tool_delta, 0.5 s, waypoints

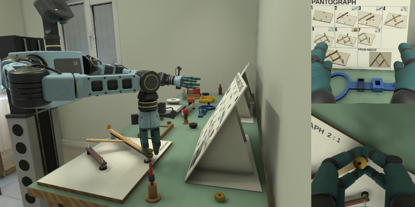R -32 287 668, -1 100 0, 18 0 -98, 0, tips 18 -6 129, 19 4 131, -19 8 126, -19 -1 127. L 235 159 1336, 93 12 -35, -35 0 -94, 112, tips 19 66 131, 19 -66 131, -19 -66 131, -19 66 131. Base. Camera 326, -1 20 98, 100 5 0

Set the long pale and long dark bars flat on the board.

R501511500500501583500t500514493i500476485m500492497r500513492 L498499501500500500500 B500500500
